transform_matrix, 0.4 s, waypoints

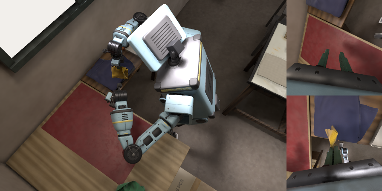R 483 -53 206, 0 0 -100, 0 -100 0, 3. L 467 220 203, 39 -16 -91, -89 16 -42, 33. Base. Camera 175 687 1364, 8 -43 -90, -98 -18 0
right matrix: 1.000 0.002 -0.002 0.483 0.002 -1.000 0.001 -0.053 -0.002 -0.001 -1.000 0.206; gripper: 0.003
left matrix: -0.212 -0.894 0.395 0.467 -0.974 0.162 -0.157 0.220 0.077 -0.418 -0.905 0.203; gripper: 0.033
base: 0.000 0.000 0.000

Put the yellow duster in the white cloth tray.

right matrix: 1.000 0.002 -0.001 0.481 0.002 -1.000 0.000 -0.052 -0.001 0.000 -1.000 0.208; gripper: 0.005
left matrix: -0.216 -0.891 0.400 0.465 -0.973 0.165 -0.159 0.221 0.075 -0.424 -0.903 0.204
base: 0.014 -0.028 -0.225
